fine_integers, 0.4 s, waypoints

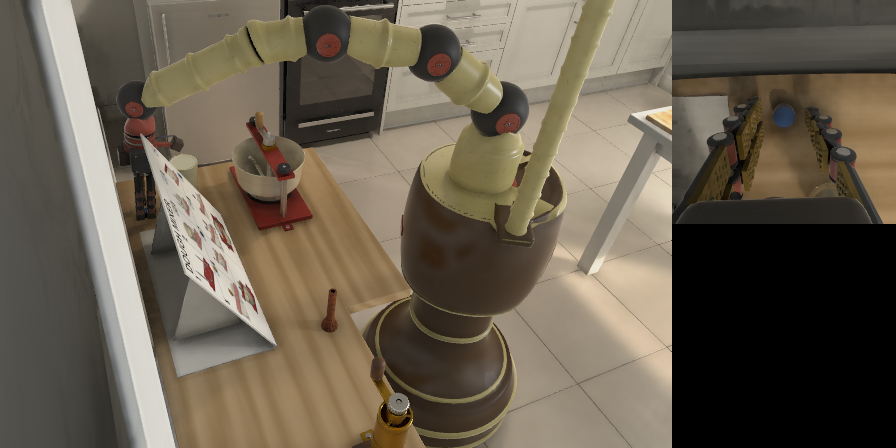R 839 172 33, 9 5 -99, 50 -86 1, 43. Base. Camera 344 1164 912, 3 -75 -66, -99 -10 7
83933,17166,3303,-30100,-8130,-1574,4276,0,0,0

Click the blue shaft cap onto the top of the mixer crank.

83987,17221,2601,-30079,-8123,-1580,337,4,6,0
